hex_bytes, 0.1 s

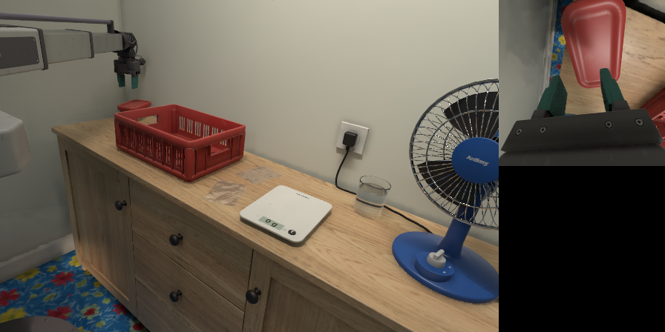R -515 278 1398, 0 100 0, 99 0 -17, 50. Base. Camera 427, 4 40 91, 99 -10 0

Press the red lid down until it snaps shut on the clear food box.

done
